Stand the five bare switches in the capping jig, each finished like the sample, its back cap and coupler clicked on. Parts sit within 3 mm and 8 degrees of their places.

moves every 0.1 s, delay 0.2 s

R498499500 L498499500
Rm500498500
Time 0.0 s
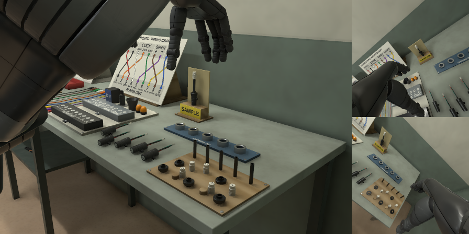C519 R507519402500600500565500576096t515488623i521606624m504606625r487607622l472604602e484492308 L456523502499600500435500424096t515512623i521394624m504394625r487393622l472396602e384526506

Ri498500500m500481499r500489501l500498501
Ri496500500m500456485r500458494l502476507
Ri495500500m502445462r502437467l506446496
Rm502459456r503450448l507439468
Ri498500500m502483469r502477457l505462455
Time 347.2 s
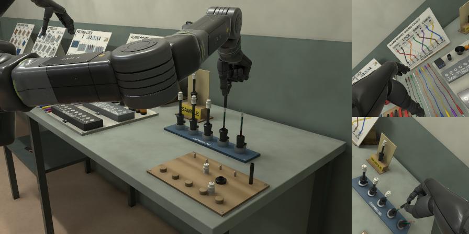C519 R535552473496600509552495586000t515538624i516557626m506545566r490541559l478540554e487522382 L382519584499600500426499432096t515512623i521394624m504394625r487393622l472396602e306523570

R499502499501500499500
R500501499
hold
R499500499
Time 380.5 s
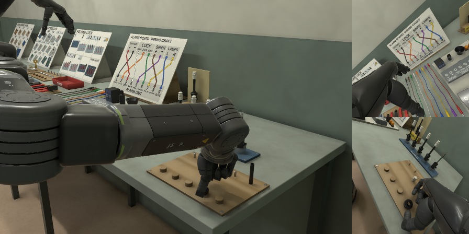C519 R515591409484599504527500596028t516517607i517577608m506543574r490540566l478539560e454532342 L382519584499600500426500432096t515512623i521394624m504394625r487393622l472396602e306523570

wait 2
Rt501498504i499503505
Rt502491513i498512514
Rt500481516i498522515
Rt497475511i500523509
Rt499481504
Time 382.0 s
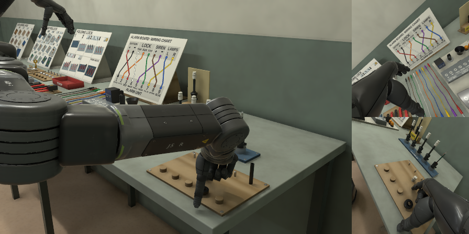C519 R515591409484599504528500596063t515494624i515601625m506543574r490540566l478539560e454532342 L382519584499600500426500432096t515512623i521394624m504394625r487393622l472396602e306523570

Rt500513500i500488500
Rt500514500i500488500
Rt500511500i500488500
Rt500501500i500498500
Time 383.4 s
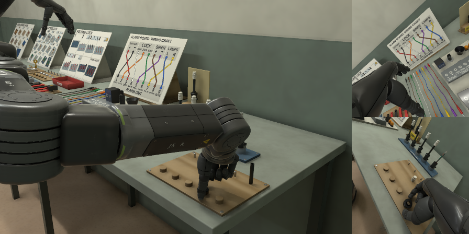C519 R515591409484599504528500596019t515523624i516570625m506543574r490540566l479539560e454532342 L382519584499600500426500432096t515512623i521394624m504394625r487393622l472396602e306523570

Rt500505500i500494500
Rt500502500i500497500
Rt500504499i500496499
Rt500508497i501492497m500500497r500500498l500500498
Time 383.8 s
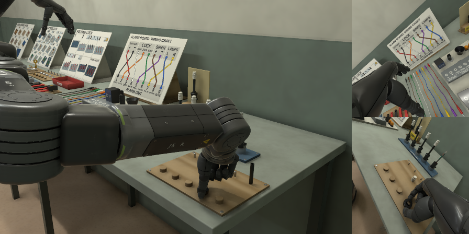C519 R515591409484599504528500596012t515527625i516566626m506543574r490540566l479539560e454532342 L382519584499600500426500432096t515512623i521394624m504394625r487393622l472396602e306523570

Rt500512496i501489496r500500497l501500497
Rm500500497
Rt501512497i502489497m500500497r500500497l501501497
Ri502489497m500500497r500500497
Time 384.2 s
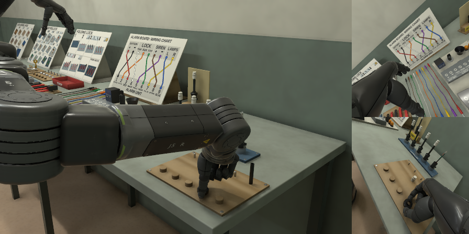C519 R515591409484599504528500596011t515528624i515564625m506544572r490540564l479539558e454532342 L382519584499600500426500432096t515512623i521394624m504394625r487393622l472396602e306523570

Rm500500497l500500498
Rm500500497r500500497l500500498
R500497500
R500490500m500500497r500501497l500501498
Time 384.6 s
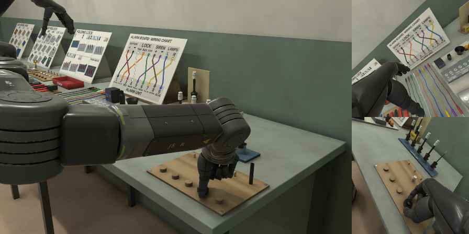C519 R515591409484599504528500596010t515529624i516564625m506544568r490540561l479540555e454532342 L382519584499600500426500432096t515512623i521394624m504394625r487393622l472396602e306523570

R500480501
R501468505m500500497l500501498
R504461511m500501498r500501499e507503504
R511465522
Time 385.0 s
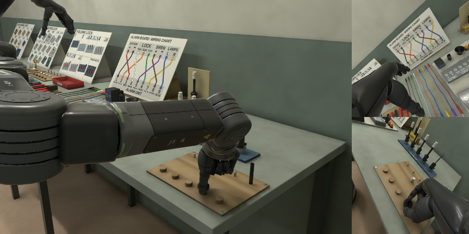C519 R515587409484599504528500596011t515529624i516564625m506544565r490541558l479541553e454532342 L382519584499600500426500432096t515512623i521394624m504394625r487393622l472396602e306523570

R517472531
R520479536r499501499l500501499
R521479538
R521478537
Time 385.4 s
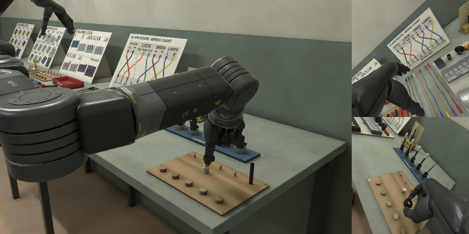C519 R519573417483599504528500596011t515529624i516564625m506545563r490542557l478541551e461532347 L382519583499600500426500432096t515512623i521394624m504394625r487393622l472396602e305523570

R520478536
R519478536
R517478537
R518479537
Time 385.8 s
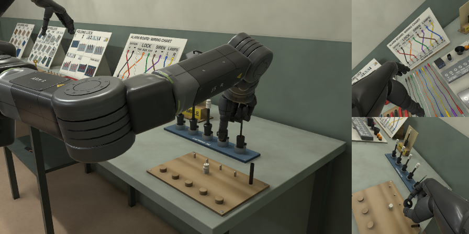C519 R528565432483598504528501596011t515529624i516564625m506545563r490542556l478542551e473532358 L382519584499600500426499432096t515512623i521394624m504394625r487393622l472396602e306523570

R519480537
R520485537
R520491537
R518499533
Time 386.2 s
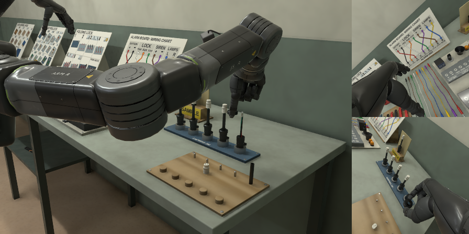C519 R537557447483598504528501596011t515529624i516564625m506545563r490542556l478542551e484530374 L382519584499600500426500432096t515512623i521394624m504394625r487393622l472396602e306523570

R514507527
R507511515
R502511505
R500507499e500500498
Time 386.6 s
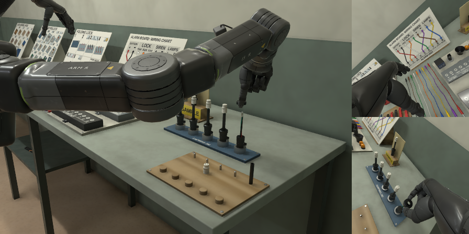C519 R544556461483598504527501596011t515529624i516564625m506545563r490542556l478542551e490529389 L382519584499600500426499432096t515512623i521394624m504394625r487393622l472396602e305523570

R499502499
hold
hold
hold
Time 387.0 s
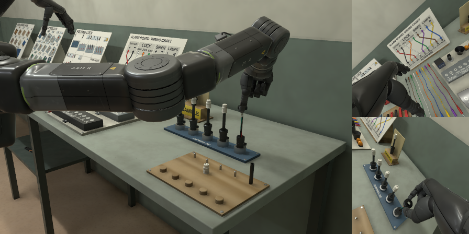C519 R545560462483599504528501596011t515529624i516564625m506545563r490542556l478542551e490529389 L382519584499600500426499432096t515512623i521394624m504394625r487393622l472396602e306523570

hold
hold
R499499499
hold
R499499499
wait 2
R500501499
R500504499
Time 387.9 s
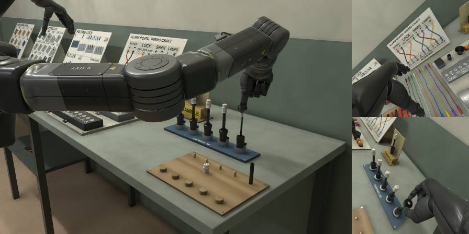C519 R545560462483599504528500596011t515529624i516564625m506545563r490542556l478542551e490529389 L382519584499600500426499432096t515512623i521394624m504394625r487393622l472396602e306523570

R500507499
R499509499
R499510500
R499511500
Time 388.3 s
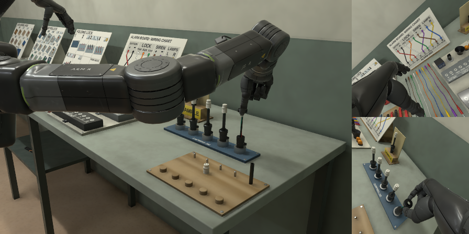C519 R545562462483599504528500596011t515529624i516564625m506545563r490542556l478542551e490530389 L382519584499600500426499432096t515512623i521394624m504394625r487393622l472396602e306523570

R499511500
R500511500
R500512500
R500512500
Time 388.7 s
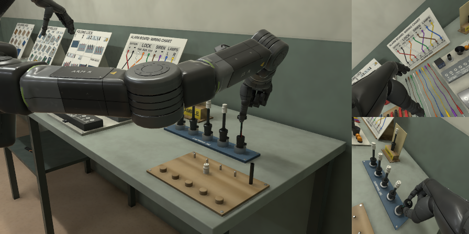C519 R545567462483599504528500596011t515529624i516564625m506545563r490542556l478542551e490532388 L382519584499600500426499432096t515512623i521394624m504394625r487393622l472396602e306523570

R499512500
R499511500
R499511500
R499512499
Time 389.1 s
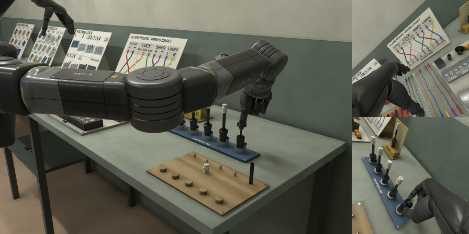C519 R546573462483599504528501596011t515529624i516564625m506545563r490542556l478542551e490534388 L382519584499600500426499432096t515512623i521394624m504394625r487393622l472396602e306523570

R499510499t502511497r500501500
R499508499
R499505500
R499503500
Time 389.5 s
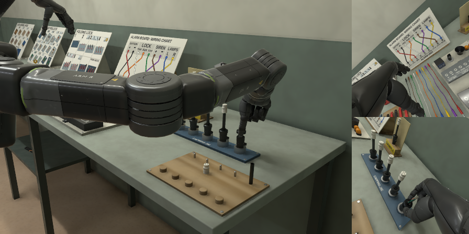C519 R545578462483599504528501596011t516529624i516564625m506545563r490543556l478542551e490536388 L382519584499600500426499432096t515512623i521394624m504394625r487393622l472396602e306523570

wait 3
R499499499
R499499498
R499500498499500499500
R499501499
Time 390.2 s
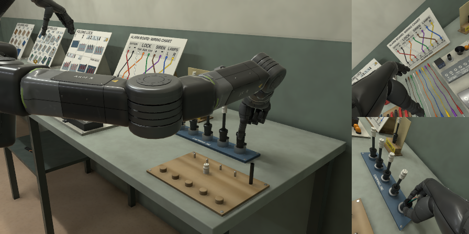C519 R545579462483599504528500596011t516529624i516564625m506545563r490543556l478542550e490536387 L382519584499600500426499432096t515512623i521394624m504394625r487393622l472396602e306523570

R499502500
R500502500
R500502500
R500501499
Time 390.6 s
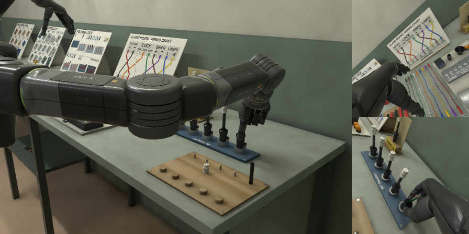C519 R545580462484599503528501596011t516529624i516564625m506545563r490543556l478542550e489537387 L382519584499600500426499432096t515512623i521394624m504394625r487393622l472396602e306523570

R499500499
R499500499
hold
hold
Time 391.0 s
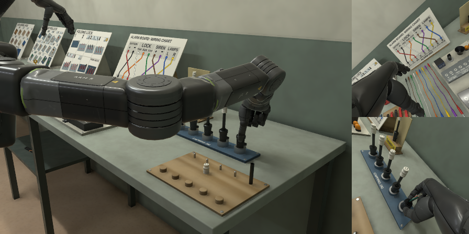C519 R546581462484599503528501596011t516529624i516564625m506545563r490543556l478542550e489537387 L382519584499600500426499432096t515512623i521394624m504394625r487393622l472396602e306523570

Rt500508498i501491498
Rt500503499i500497499
Rt500499500i500501500
Rt500499500i500501500
Rt500498500i500502500
Rt500498500i500502500
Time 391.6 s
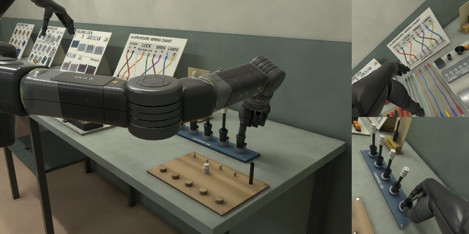C519 R546581462484599503528501596012t516528624i515565625m506545563r490543556l478542550e489537387 L382519584499600500426499432096t515512623i521394624m504394625r487393622l472396602e306523570

Rt500497500i500503500
Rm500499503r500499502l500499501
Rm500500506r500500504l501498505
Rt499499500i500501500m500500506r500499504l500498504
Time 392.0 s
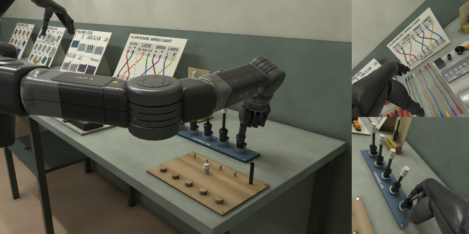C519 R546581462484599503528501596017t516525624i515569625m506545563r490543556l478542550e489537387 L382519584499600500426499432096t515512623i521394624m504394625r487393622l472396602e306523570

Rm500500506r500497504l501498506
Rm500499505r500498504
Rr500498504l501499504
R499497500m500500502r500500502
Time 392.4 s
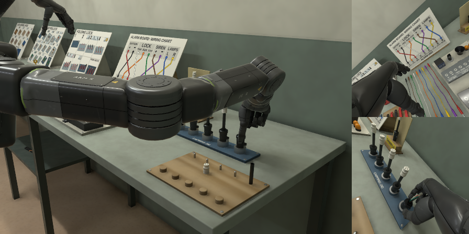C519 R546581462484599503528501596018t515524624i515570625m506544571r490540561l478539556e489537387 L382519584499600500426499432096t515512623i521394624m504394625r487393622l472396602e306523570

R498495500m500500502r500500502
R498492500499500501500
R498491500r500500502e502493504
R499491500498500501500
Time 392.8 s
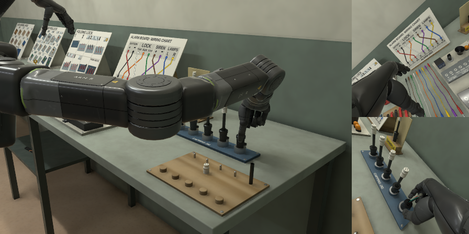C519 R545580462484599503528501596018t515524624i515570625m507543574r490540565l479539559e489537387 L382519584499600500426499432096t515512623i521394624m504394625r487393622l472396602e306523570

R499493500
R499495500
R499496500
hold
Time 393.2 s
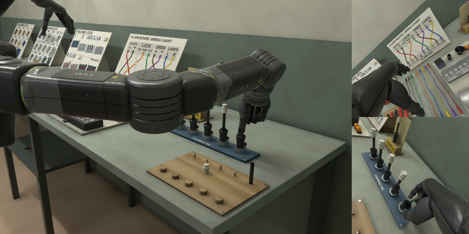C519 R545578462483599501528504596018t515524624i515570625m507543574r490540566l479539559e490535388 L382519584499600500426499432096t515512623i521394624m504394625r487393622l472396602e306523570

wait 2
Rt500504500i500495500
Rt500510500i500489500
Rt500511500i500489500
Rt500502500i500497499m500500499r500501499
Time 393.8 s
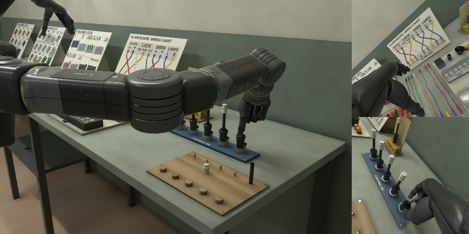C519 R545577462483599501528504596017t515524624i515569625m507543574r490540566l479539559e490534388 L382519584499600500426499432096t515512623i521394624m504394625r487393622l472396602e306523570

Rt500506499i501493498m500500497r500500497l500501498
Rt500502500i500499500m499500500r500501500l500501500
Rt500501500i500499500r500500501
Rt500504499i500496499m500500499r500500499l500500499
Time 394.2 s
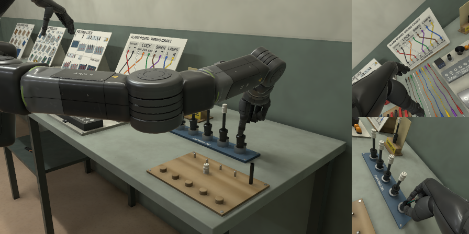C519 R545577462483599501528504596004t515533624i516559625m507543573r490540565l479539559e490534388 L382519584499600500426499432096t515512623i521394624m504394625r487393622l472396602e306523570

Rt500499500i500501500m500500501r500500501l500500501
Rt500503499i500498499m500500499r500500499l500499500
Rt501505499i501496499m500500497r500500497l500500498
Rr500500497l501500497
Rm500500497r500500497
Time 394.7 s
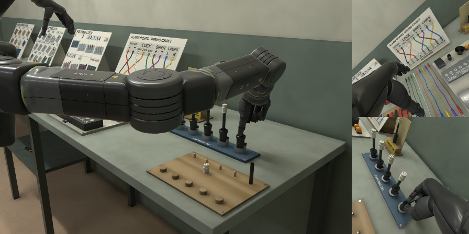C519 R545577462483599501528504596000t515536623i516557624m506543574r490540565l479539559e490534388 L382519584499600500426499432096t515512623i521394624m504394625r487393622l472396602e306523570

Rt500505499i500496499m500500497r500500497l501501498
Rm500500497l500500498
Ri500495499m500500497r500500497l500500498
Ri501496499m500500497r500501497l500500498
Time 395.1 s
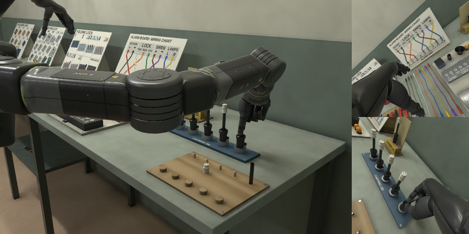C519 R545577462483599501528504596000t516538623i517555624m506543569r490540561l479539556e490534388 L382519584499600500426499432096t515512623i521394624m504394625r487393622l472396602e306523570

Rt500503499i500497499m500500497l500501498
Rt500501500i500499500m500501499r500502499l500501499
R499500500m500500501r500501501l500501501
R499501500t501500500i500501500m500500503r500500503l500500502
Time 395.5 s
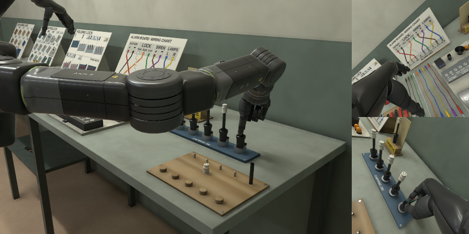C519 R545577462483599501528504596000t515538624i516555625m506544565r490541558l479540553e490534388 L382519584499600500426499432096t515512623i521394624m504394625r487393622l472396602e306523570

R499502499t500499500m500500504r500499503l500499503
R499502499r500499503
R499502499t499499500i499501500m500500503r500499503l501499503
R499503499i500501500m500500503
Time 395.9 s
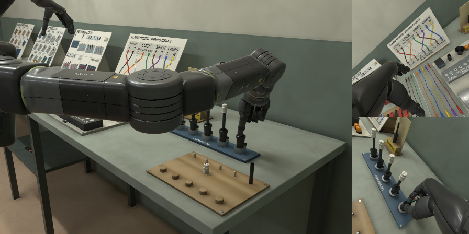C519 R545578462483599501528504596000t516537624i516556625m506544569r490541561l478540555e490535388 L382519584499600500426499432096t515512623i521394624m504394625r487393622l472396602e306523570

R499504498t500502500i500499500
R499504498499500500500t500504499i500497499m500500499r500501499l500500499
R499505498t501507498i501494498m500500497r500501498l500501498
R499506498t500505499i501495499r500500497
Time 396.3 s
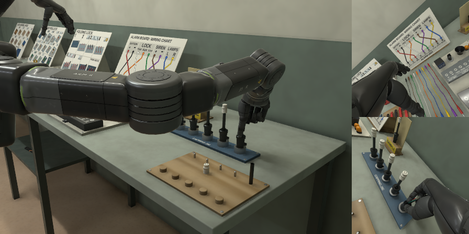C519 R545578462483599502528503596000t515536624i516557625m506544572r490540563l479539558e490535388 L382519584499600500426500432096t515512623i521394624m504394625r487393622l472396602e306523570

R499507497i500497500m500500497r500500497l500501498
R500508497t500504499m500500497r499501498l500501498
Rt500502499m500500498
Rt499501500i500500499m500500501
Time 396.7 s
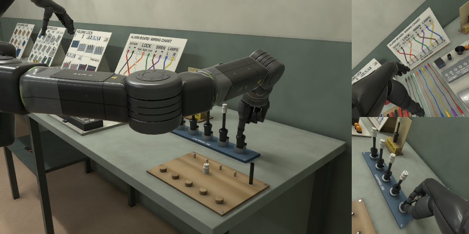C519 R545578462483599501528503596000t516537624i516555625m506544568r490541560l479540555e490535388 L382519584499600500426500432096t515512623i521394624m504394625r487393622l472396602e306523570

Rt499500500i500501500r500500502l500499501
Rm500500502r500499502l500499502
Rt498499500m500500502r500499503
R500508497l501499502
Rm500500502
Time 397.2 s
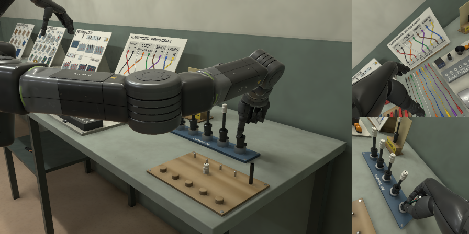C519 R545578462483599501528503596000t516538624i516556625m506544568r490541561l478540555e490535388 L382519584499600500426500432096t515512623i521394624m504394625r487393622l472396602e306523570

Rr500500501
Rt498500500
Ri500499500
Rt499500500
R500507497i500499500
R500506497t500499500i500501500
R500505498i500502500
R501503499t500498500i500503500
R501501499t500497500i500504500
R501500499t499492501i499508501
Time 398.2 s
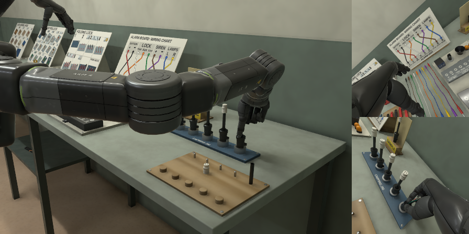C519 R545578462483599501528504596000t516537624i517556624m506544571r490541563l479539557e490535388 L382519584499600500426500432096t515512623i521394624m504394625r487393622l472396602e306523570

R501499499t499486500i498516501m500500502r500500502l500500501
R500498500i498518501l500500502
Rt499493500i498516501r500500502
Ri500503500m500500501
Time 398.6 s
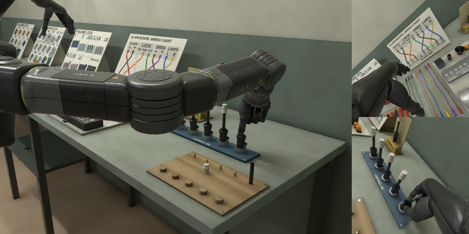C519 R545578462483599501528504596010t516529624i516563624m506544572r490541564l479539557e490535389 L382519584499600500426499432096t515512623i521394624m504394625r487393622l472396602e306523570

Ri500497500l500500501
Ri500495500m500499501
Ri500497500
Rm500500501
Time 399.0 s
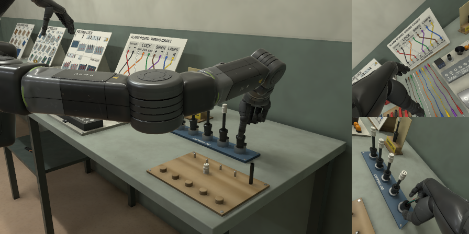C519 R545578462483599500528504596023t515522624i515574625m506544573r490541565l479539559e490535389 L382519584499600500426500432096t515512623i521394624m504394625r487393622l472396602e306523570

hold
R499500499
R499501499
R499502499
R499503500
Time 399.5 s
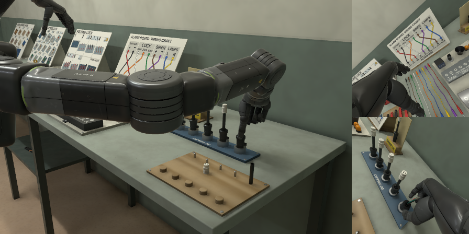C519 R545578462483599500528504596021t515522624i515572625m507544574r490541566l478539560e490535389 L382519584499600500426500432096t515512623i521394624m504394625r487393622l472396602e306523570

R499504500
R499504500
R500502499
R500501499
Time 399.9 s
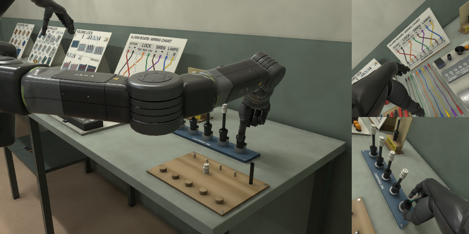C519 R545580462483599500528504596021t515522624i515572625m507544574r490541566l478539560e490536389 L382519584499600500426499432096t515512623i521394624m504394625r487393622l472396602e306523570

hold
hold
R499499500
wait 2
Rt500505500i500496500
hold
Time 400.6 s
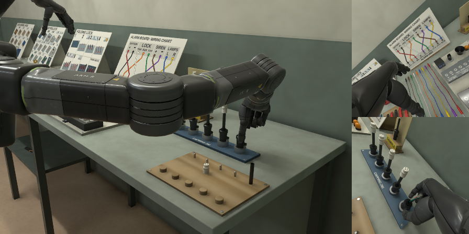C519 R545581462483599501528504596021t515522624i515572625m507544574r490541566l478539560e490536389 L382519584499600500426499432096t515512623i521394624m504394625r487393622l472396602e306523570

Ri500496500
Rt500504500i500496500
Rt500504500i500496500
Rt500504500i500496500
